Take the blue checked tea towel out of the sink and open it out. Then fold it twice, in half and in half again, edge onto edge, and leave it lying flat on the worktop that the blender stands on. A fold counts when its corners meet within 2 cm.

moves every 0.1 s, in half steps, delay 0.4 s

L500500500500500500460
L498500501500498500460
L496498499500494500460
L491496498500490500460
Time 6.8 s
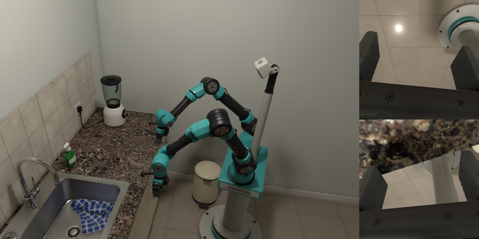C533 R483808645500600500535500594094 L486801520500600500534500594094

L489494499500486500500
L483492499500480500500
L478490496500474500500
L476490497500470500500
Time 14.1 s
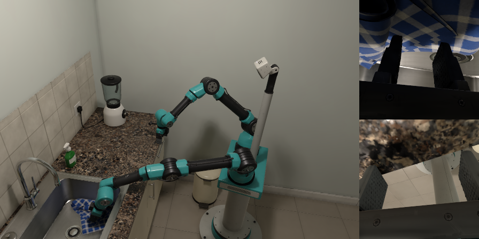C533 R483808645500600500535500594094 L390843503455589501498500400042

hold
hold
L500506500
L500510500
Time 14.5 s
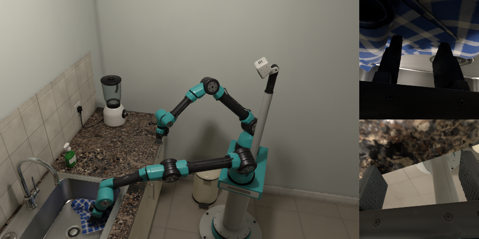C533 R483808645500600500535500594094 L390844503455589501498500400042

L500512500
L500510500
L500512500
L500512500
L500500500
hold
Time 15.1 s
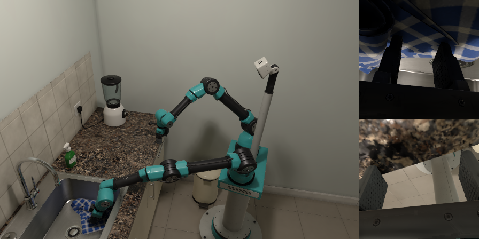C533 R483808645500600500535500594094 L390846503455589501498500400042

hold
hold
hold
hold
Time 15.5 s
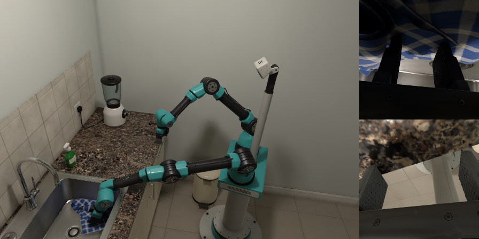C533 R483808645500600500535500594094 L390846503455589501498500400042

hold
L501504502
L501504502500500500490
L500504500500500500490
L500504500500500500490
L500504500500500500490
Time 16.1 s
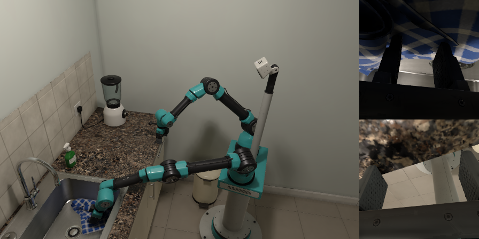C533 R483808645500600500535500594094 L390846503455589501498500400041

L501504502500500500490
L501504502500500500490
L501504502500500500490
L500504500500500500494
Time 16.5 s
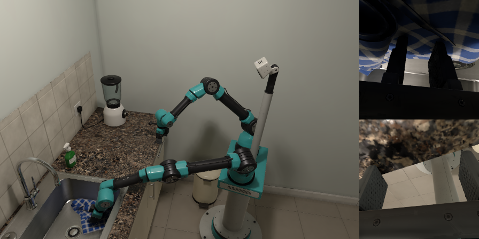C533 R483808645500600500535500594094 L390846503455589501498500400026

L500504500500500500494
hold
hold
hold
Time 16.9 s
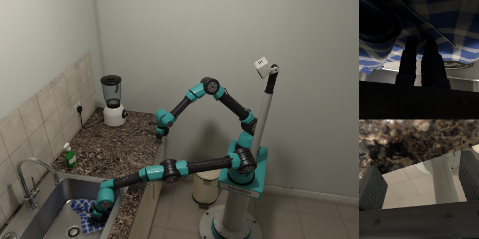C533 R483808645500600500535500594094 L390846503455589500498499400007

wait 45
L501496502
L501488502
L498474501
L498466499
L500470500
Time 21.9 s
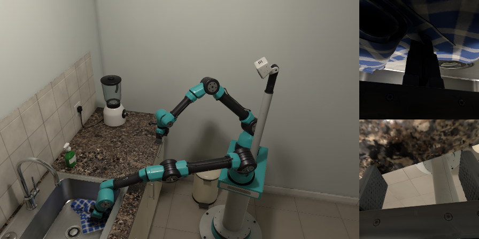C533 R483808645500600500535500594094 L390846503454589500498499400001

L502480499
L500488500
hold
hold
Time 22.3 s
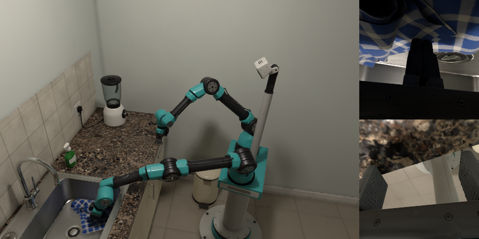C533 R483808645500600500535500594094 L389841503454589500498499400000

hold
L499508498502500499526
L499518498502502499500
L502526499
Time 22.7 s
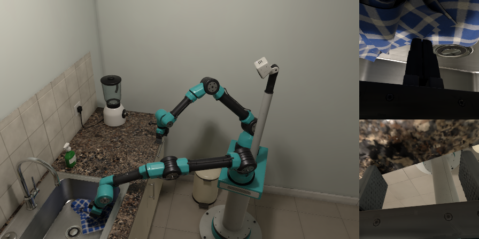C533 R483808645500600500535500594094 L390839503455589500498499400000

L501524502500504500540
L501518504500502500539
L500510506
L500500506500500500500
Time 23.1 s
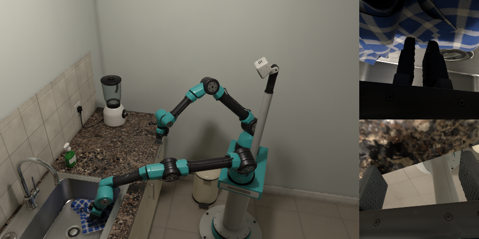C533 R483808645500600500535500594094 L390841503455589502497500400019

L500502508
L500500506
L500500506
L502504506
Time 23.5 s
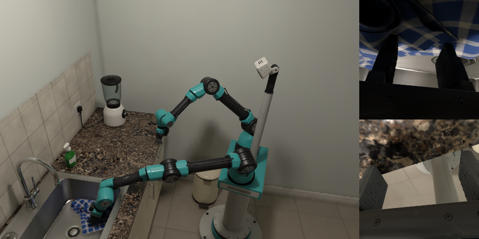C533 R483808645500600500535500594094 L390844504455589502496500400055

L501504504
L501508502
L500510500
L500510500
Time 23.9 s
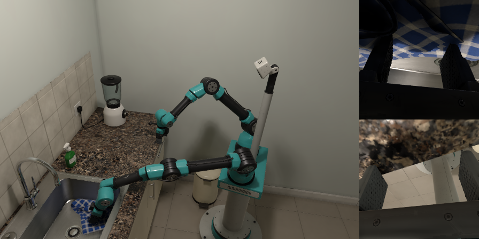C533 R483808645500600500535500594094 L390845505455589502496500400062

L500508500
hold
hold
L501502502499500498500
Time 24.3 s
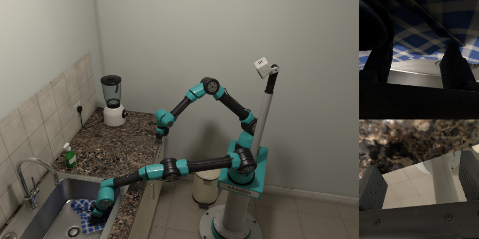C533 R483808645500600500535500594094 L390846506455589502496500400062

L501498504
L501500504
L499502504
L499506504
L501510502
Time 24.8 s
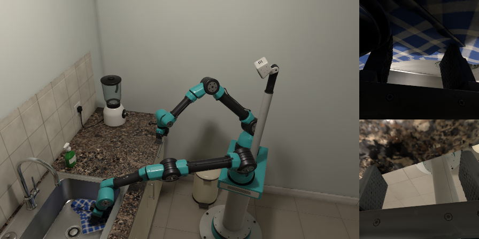C533 R483808645500600500535500594094 L390846506455589502496501400062

L500512500
L500514500
hold
L501514502499502498490
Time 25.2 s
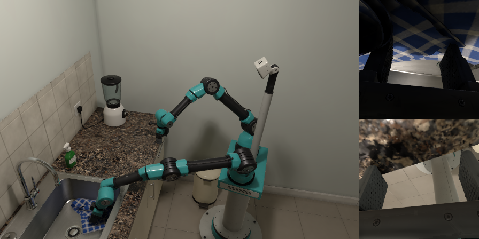C533 R483808645500600500535500594094 L390846507456590502496500400062

L501514502499502498490
L501512502498500501490
hold
L502514499499500498492
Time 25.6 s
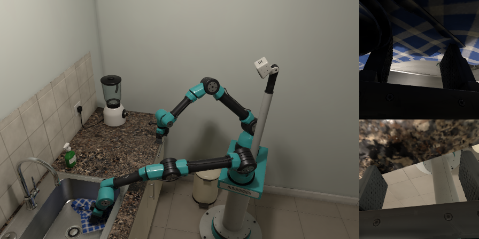C533 R483807645500600500535500594094 L390846507455589502496501400062

L501514498499500498500
hold
hold
L502512499498500501490
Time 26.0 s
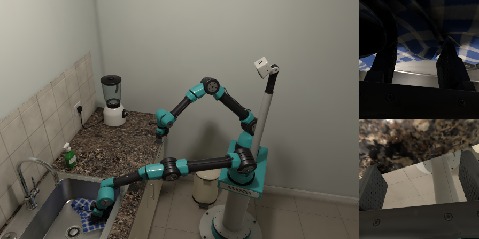C533 R483807645500600500535500594094 L390846507455589502495500400052

L502514499498500501490
hold
hold
L499514498499500498492
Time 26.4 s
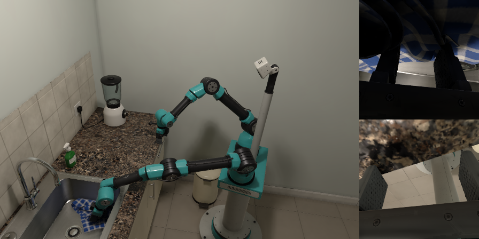C533 R483807645500600500535500594094 L390846507456590502496501400045

hold
hold
hold
L502512499500500500490
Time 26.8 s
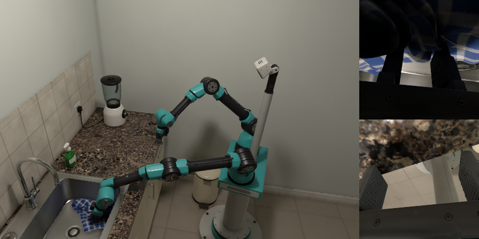C533 R483808645500600500535500594094 L390846507455589502496500400036

L502512499500500500490
hold
hold
L500514500498500501492
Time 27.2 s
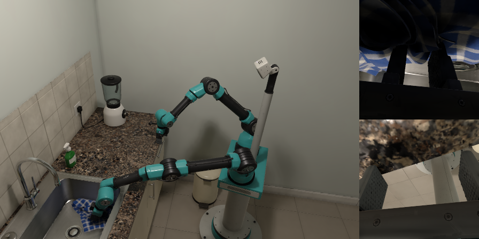C533 R483807645500600500535500594094 L390846507456590502496500400029

hold
L501512498499500498493
L501514498499500498493
hold
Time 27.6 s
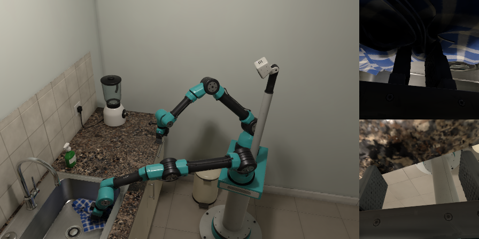C533 R483808645500600500535500594094 L390846507456590502496501400020

hold
hold
hold
hold
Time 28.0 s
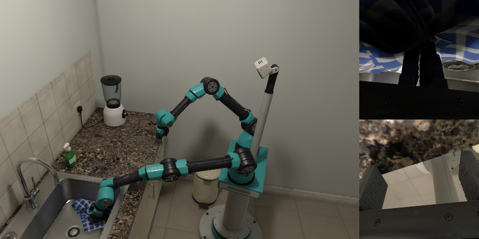C533 R483807645500600500535500594094 L390846507456590502496500400006

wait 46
L500512500
hold
L501510502
hold
L500506500
L502496499
L500484500
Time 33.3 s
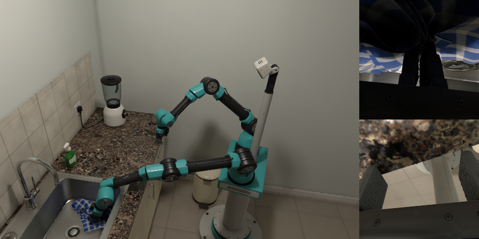C533 R483807645500600500535500594094 L390846507456590502496500400006

L500472500
L500466500
L500470500
L498480501
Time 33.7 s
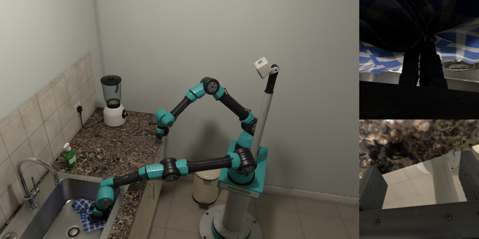C533 R483808645500600500535500594094 L390846507456590502496500400006

hold
L500496500
hold
L500498500
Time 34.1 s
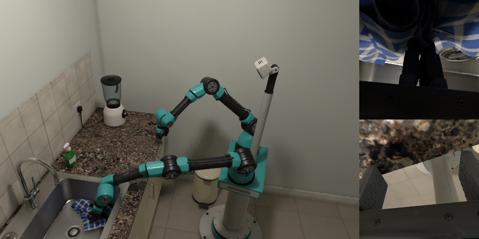C533 R483808645500600500535500594094 L390840507456590502496500400006

hold
L500498500
R500498500 L500492500
R502496499 L500486500500502500500
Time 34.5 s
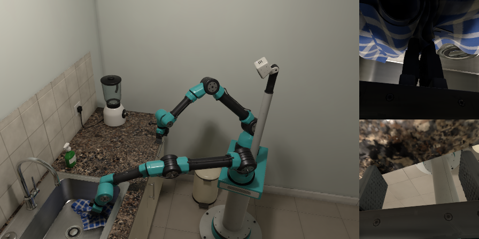C533 R483808645500600500535500594094 L390839507456590502496500400006

R504494499 L502478501
R504492499 L504472501500502500500
R504490499 L504460501500502500500
R504488499 L504452501500502500500
R506484500 L507444502500504500500
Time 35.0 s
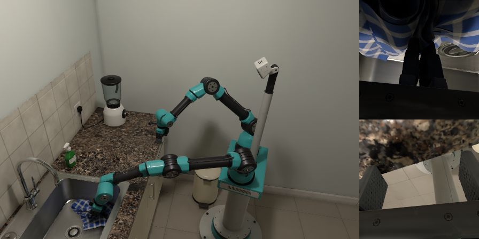C533 R483807645500600500535500594094 L390837507456590502495500400006

R508484500 L509438502499506498500
R510482499 L509428502499506498500
R510480499 L509418504500506500500
R511478501501496502500 L514410504500508500500
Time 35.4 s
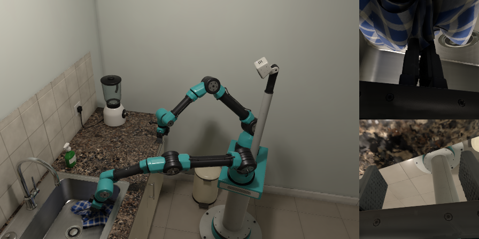C533 R484805645500600500535500594094 L391829507456590503494500400006

R511478503501494504500 L516404506500510500500
R514476504499494504500 L517396508501512502500
R514476504499492504500 L519400509499512504500
R514478506500488506500 L521396508499514504500
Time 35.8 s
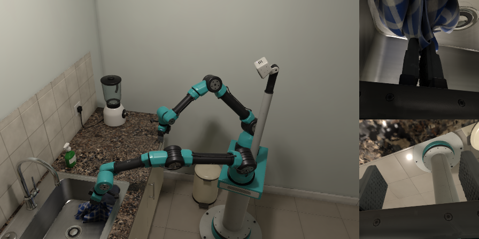C533 R486801644500600500535500594094 L393814507456590504489500401006

R515478508500488508500 L522394510499516504500
R513480509501486510500 L523398514498518507500
R514480511499482511500 L527398515498518509500
R516482512500480513500 L529398514498520509495
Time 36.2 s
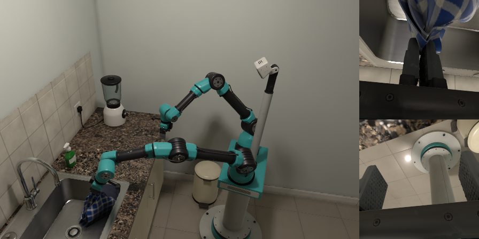C533 R489796645497600500530501595094 L397792509455589508481499402005

R517482516500480513500 L530398516498522509500
R515484516500478515500 L530402518499524511500
R515484516500476515500 L533398520498524513500
R517482516501476516500 L535398519498524513500
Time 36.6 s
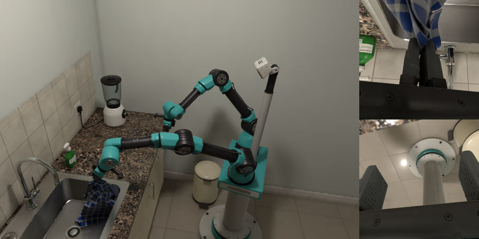C533 R492792647490600499519503598094 L402770512452587512469496405005

R518484518501476516500 L533402521499524511500
R518484518498474515500 L536402523497526511500
R515486514498474515500 L538408524495524510500
R517486514496474516500 L541412526495524510500
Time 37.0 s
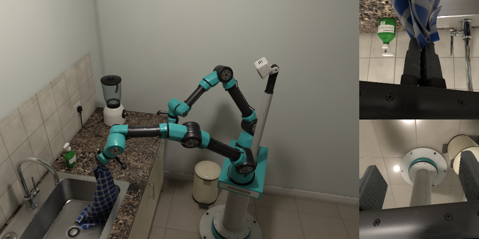C533 R496788651480598496502504600094 L409748515447583519454491412004

R516486512496474516500 L544416529493524510500
R516484512496474516500 L549422532490522509500
R518486511494472516500 L554424534490522507500
R517488509494472514500 L554430536488522508500
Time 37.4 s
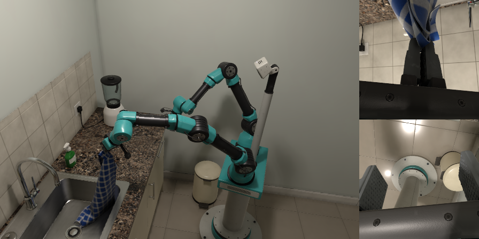C533 R499785654469595491482503598094 L417727520445579527439485422004

R517488508494472514500 L557436538487520506500
R517488508492472515500 L560442541485518506500
R514488506492472515500 L558450541485518505500
R515490502491472513500 L560456543483518505500
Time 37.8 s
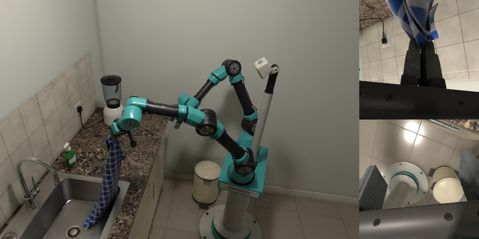C533 R503781657461590481462503592094 L428710527444577531429475435004

R515492500491472511500 L563462544482518503500
R515494500491470511500 L568464547482516503500
R513496496491470511500 L566472547482514501500
R513498494490470509500 L568474549482514501500
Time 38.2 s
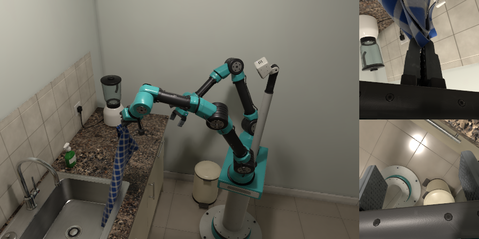C533 R507779658456584467444503582094 L440697535445578531422465448003

R512500490492470509500 L568480547481514499500
R511504488493470506500 L565486545483512499500
R509506487493472506500 L562488542485512498500
R508508485493472506500 L560492541487510498500
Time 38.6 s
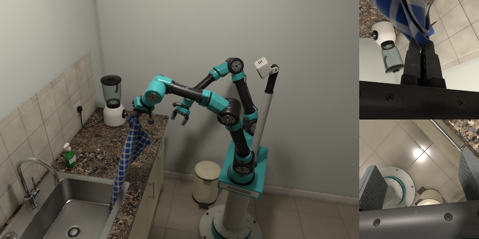C533 R510778658458577453427502569094 L454690545446580526418457463003

R508510483495472504500 L558496541486510496500
R505514482494474502500 L557500539486508496500
R503516480496476501500 L553506539488508495500
R502516479498478501500 L549508533490506495500
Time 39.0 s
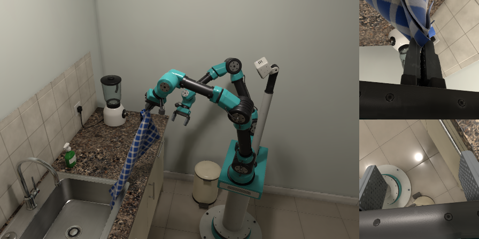C533 R512778655465572440414501551094 L469687555449583520415453477003

R503514480498480501500 L544510531490506495500
R503514482498482501500 L541508527492506494500
R502512485498484501500 L536506525492504494500
R500510487498486501500 L531506520493504496500
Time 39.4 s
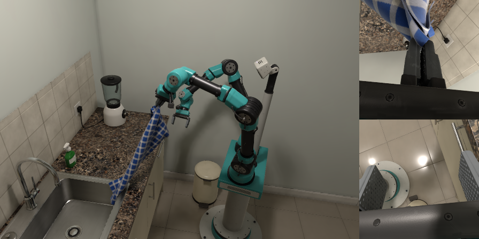C533 R513781651476569432406500533094 L481687563452586515412453487003

R501510489498488501500 L528506519495504497500
R501508489498490501500 L523504516495502497500
R502506491500492500500 L519502513
R500504494500494500500 L513502509498502499500
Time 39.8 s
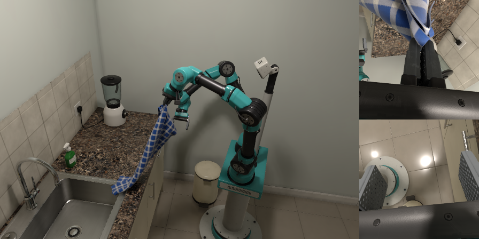C533 R513784647486568428402500520094 L490689569456589510410456493003

R501504496500496500500 L510502505498502499500
L506502505
hold
hold
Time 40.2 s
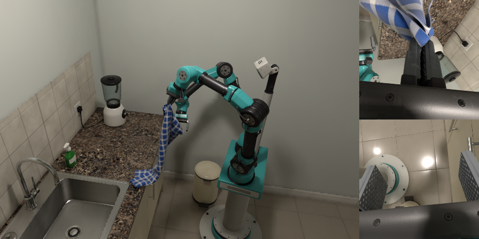C533 R514785645491567426401500512094 L495690573457590508410457496003

hold
hold
hold
hold
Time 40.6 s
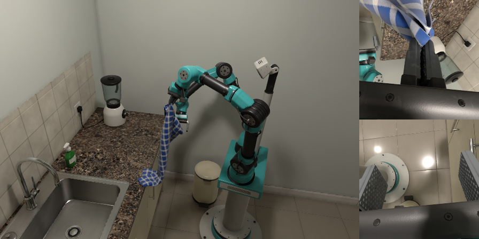C533 R514786645492567426401500510094 L497690574458590507409458497003

hold
hold
hold
hold
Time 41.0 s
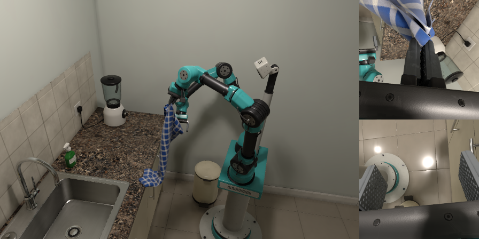C533 R514786645492567426401500510094 L497690573458590507409458497003

hold
hold
hold
hold
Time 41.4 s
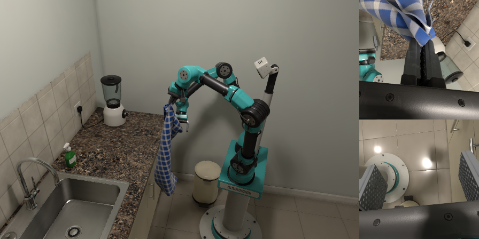C533 R514786645492567426401500510094 L497690573458590507409458497003

hold
hold
hold
hold
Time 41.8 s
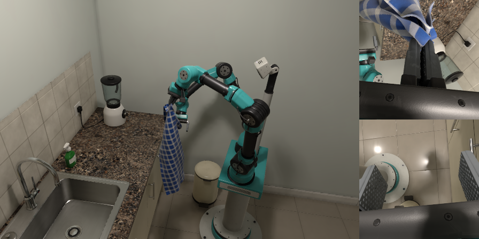C533 R514786645492567426401500510094 L497690573458590507409458497003

hold
hold
hold
hold
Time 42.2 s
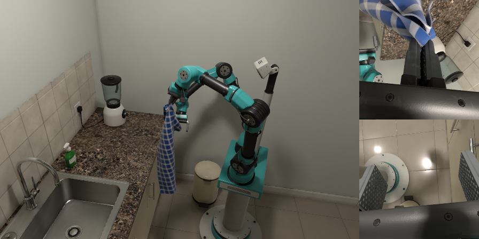C533 R514786645492567426401500510094 L497690573458590507409458497003

hold
hold
hold
hold
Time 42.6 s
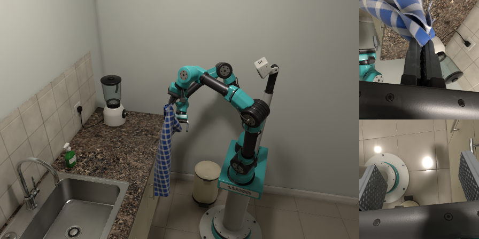C533 R514786645492567426401500510094 L497690573458590507409458497003

hold
hold
hold
hold
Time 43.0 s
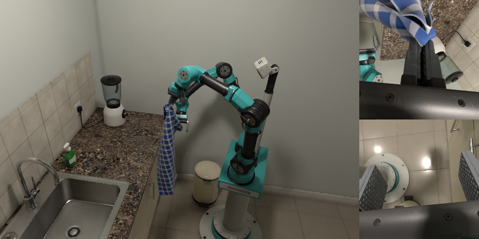C533 R514786645492567426401500510094 L497690573458590507409458497003

hold
hold
hold
hold
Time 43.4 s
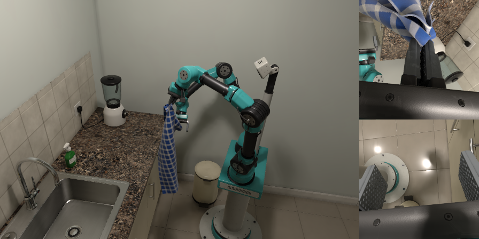C533 R514786645492567426401500510094 L497690573458590507409458497003

hold
hold
hold
hold
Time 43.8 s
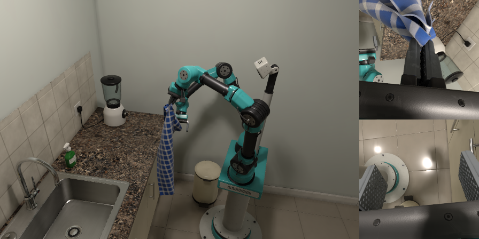C533 R514786645492567426401500510094 L497690573458590507409458497003

hold
hold
hold
hold
